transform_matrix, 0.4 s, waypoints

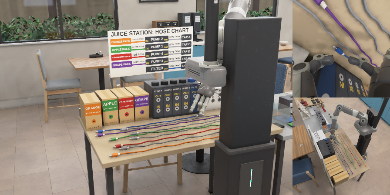R 539 -112 849, 11 23 -97, -74 67 8, 37, tips 0 -31 158, 30 123 158, 0 29 160, -30 123 158. Base. Camera -1181 764 1508, 92 -28 -29, -30 -96 -2
matrix: -0.661 -0.743 0.105 0.539 -0.711 0.665 0.229 -0.112 -0.240 0.077 -0.968 0.849; gripper: 0.037; thumb: 0.000 -0.031 0.158; index: 0.030 0.123 0.158; middle: 0.000 0.029 0.160; ring: -0.030 0.123 0.158
base: 0.000 0.000 0.000

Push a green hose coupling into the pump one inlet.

matrix: -0.671 -0.734 0.106 0.544 -0.702 0.674 0.229 -0.109 -0.240 0.080 -0.968 0.806; index: 0.030 0.125 0.157; middle: 0.000 0.029 0.161; ring: -0.030 0.125 0.157
